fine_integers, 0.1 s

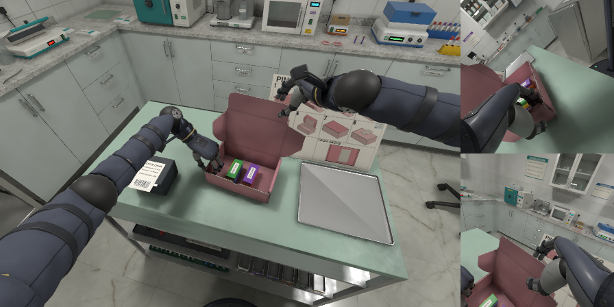R 604 -141 1173, 28 39 -88, 96 -10 26, 44, tips 15 18 124, 23 76 125, 7 76 125, -10 41 66, -22 39 60. L 572 75 920, -4 -10 -99, 39 92 -11, 30, tips 15 -24 124, 24 -69 125, 6 -69 125, -10 -40 66, -21 -39 59. Base. Head 0 49. Camera 128 0 1514, 66 0 -75, 0 -100 0
60362,-14123,117316,-21342,-20481,-7420,4358,1488,1755,12409,2324,7592,12520,687,7633,12501,-985,4075,6561,-2151,3914,5993,57156,7483,92020,-6180,-30548,1639,2994,1513,-2426,12435,2373,-6897,12517,627,-6943,12534,-989,-4035,6580,-2101,-3855,5946,0,0,0,16,8537

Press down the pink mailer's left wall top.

63501,-14201,117812,-22143,-19332,-7929,4352,1505,1774,12411,2327,7562,12526,683,7605,12507,-987,4078,6543,-2113,3917,5907,57158,7495,92008,-6179,-30544,1643,3036,1466,-2386,12475,2375,-6893,12519,627,-6940,12537,-996,-4027,6556,-2107,-3900,5882,1,0,3,26,8518
